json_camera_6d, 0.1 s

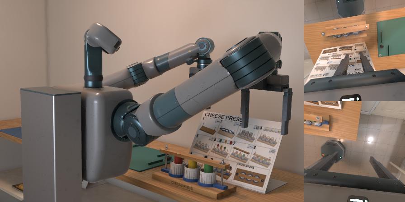R 348 82 1337, -1 99 14, 70 11 -71, 128. L 222 21 1869, -1 99 13, -70 -10 71, 42. Base. Camera 592, 1 -99 -14
{"right": {"position": [0.348, 0.082, 1.337], "rotation": [0.718, -0.087, 0.690, 0.696, 0.109, -0.710], "gripper": 0.128}, "left": {"position": [0.222, 0.021, 1.869], "rotation": [-0.714, 0.084, -0.695, -0.700, -0.102, 0.707], "gripper": 0.042}, "base": [0.000, 0.000, 0.000]}

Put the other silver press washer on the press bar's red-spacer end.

{"right": {"position": [0.349, 0.082, 1.337], "rotation": [0.718, -0.088, 0.690, 0.696, 0.108, -0.710], "gripper": 0.128}, "left": {"position": [0.205, 0.014, 1.941], "rotation": [-0.713, 0.088, -0.696, -0.701, -0.107, 0.705], "gripper": 0.042}, "base": [0.000, 0.000, 0.000]}
